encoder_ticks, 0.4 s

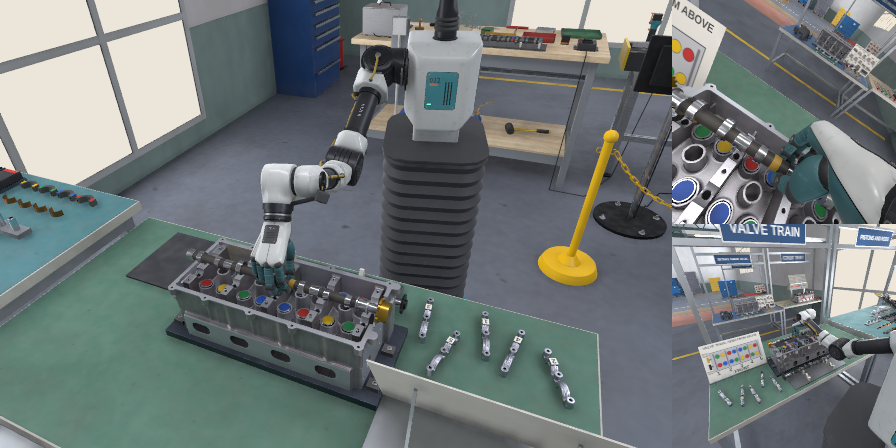R joints 51 12 67 13 -80 8, 673 -317 188, 1 16 -99, 99 -16 -2, 14, tips 17 35 124, 20 60 125, 4 68 125, -12 58 121, -28 61 109. Torso joints 365. Base. Camera 1386 -73 853, -81 -15 -57, -17 99 -3
2627,2183,2807,2199,1142,2136,14,17,35,124,20,60,125,4,68,125,-12,58,121,-28,61,109,365,0,0,2048

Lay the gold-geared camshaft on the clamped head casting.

2615,2183,2809,2200,1154,2136,0,17,66,109,20,44,119,5,58,122,-12,56,120,-27,59,109,366,0,0,2048
